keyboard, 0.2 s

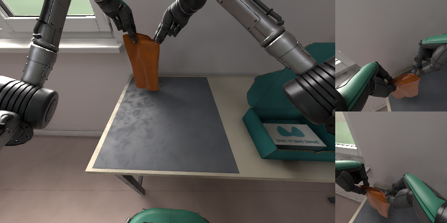R -37 141 501, -59 81 2, 4 0 100, 0, tips 15 38 125, 25 47 125, 3 46 125, -10 43 56, -22 42 51. L -126 141 502, 26 97 -1, -3 0 -100, 0, tips 14 -39 125, 17 -52 126, 7 -45 63, -10 -43 56, -22 -42 51. Base. Head 3 34. Camera 394, -1 74 67, 100 1 0

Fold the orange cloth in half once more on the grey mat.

R> w1 L> d1 r2 w1 e1
